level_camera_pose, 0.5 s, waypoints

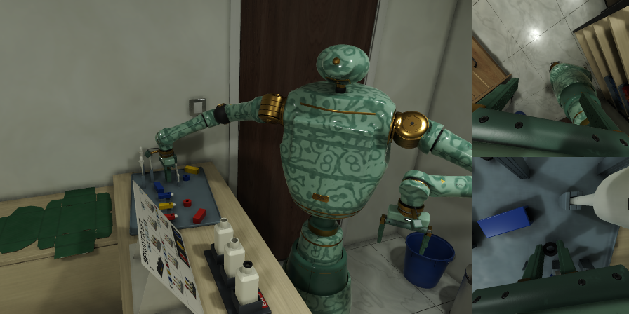R -314 813 1489, 0 100 0, -43 0 91, 24. L 522 703 876, 0 100 0, -90 0 44, 110. Base. Camera 1694, 1 42 91, 100 -1 0
R422703622500600500457500591024 L631676469500600500410500544110 B500500500

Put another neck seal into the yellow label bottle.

R423685620500600500458500591000
